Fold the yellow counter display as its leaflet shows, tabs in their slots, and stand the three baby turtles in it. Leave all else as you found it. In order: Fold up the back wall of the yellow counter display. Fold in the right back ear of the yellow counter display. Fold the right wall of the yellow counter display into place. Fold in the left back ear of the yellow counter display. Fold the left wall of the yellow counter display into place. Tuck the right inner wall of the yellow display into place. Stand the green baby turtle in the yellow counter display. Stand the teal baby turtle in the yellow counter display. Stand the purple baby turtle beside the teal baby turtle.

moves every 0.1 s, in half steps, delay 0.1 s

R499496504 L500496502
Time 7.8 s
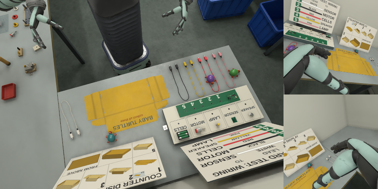C570 R403626357568552447434510425081t513490603i518589604m503589605e325634419 L521655392418545465452480586081t513510603i518411604m503411605e553676488

R499490504e500488502 L499490504e509484504
R499476506498500500500e496464509 L499476504498500500500e523452518
R499460506e492442515 L499460506e523426524
R498448508e492426515 L500448508e519412523
R498442508e495420513 L501442506e517408516
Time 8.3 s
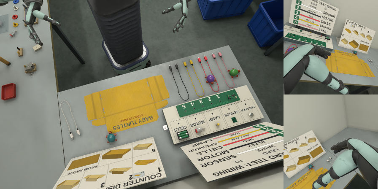C570 R403620357568551447434509425081t513490603i518589604m503589605e324628421 L521649392418545464452481586081t513510603i518411604m503411605e557666491

R499448504e497426512 L501448502e509420512
R500456500e497432512 L502456500e504432509
R500462500e497438512 L502462499e500440508
R500460500e498438510 L502462500e500440508
R500456502e500434510 L500460502e500438508
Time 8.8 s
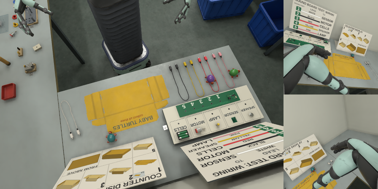C570 R402607358568551447434509425081t513490603i518589604m503589605e323608425 L521636392418544464452481586081t513510603i518411604m503411605e560645495

R501462502e500436510 L500464502e500440508
R501474502e498442508 L501474502e498448508
R500488500502500500500 L501488502502500500500e501466506
Le502486500
L500500500
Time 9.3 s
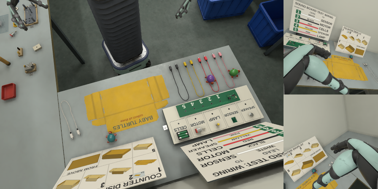C570 R403601357568552447434510425081t513490603i518589604m503589605e323593427 L521630393418544465453480586081t513510603i518411604m503411605e560630497

R501496502
hold
R499494506
B505498498
B514494494
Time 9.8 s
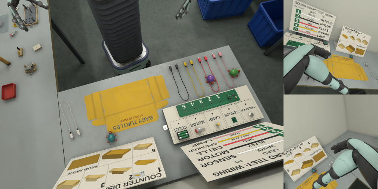C570 R403601357567552447434510425081t513490603i518589604m503589605e323594427 L521630392418545465453480586081t513510603i518411604m503411605e560630497

B524489490
B533484487
B542480483
B549477480
B554474478
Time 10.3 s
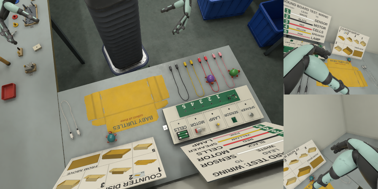C570 R396601340565552444431510429081t513490603i518589604m503589605e320593415 L517630369416544469457480588081t513510603i518411604m503411605e560630475

B556473477
B558472476
B557472476
B555474477
B551476479
